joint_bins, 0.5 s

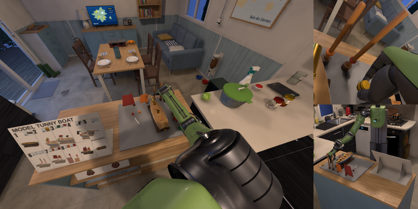R joints 23 30 74 -71 37, 565 -474 86, -6 -9 -99, 71 -70 2, 6, tips 15 32 124, 15 62 125, 6 44 64, -10 42 57. Torso joints 877. Base. Head -37 49. Camera 113 -47 730, 53 -39 -75, -60 -80 0

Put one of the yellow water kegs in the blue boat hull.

93 127 217 70 117 0 128 128 128 128 128 128 128 129 127 128 128 128 128 128 128 128 128 128
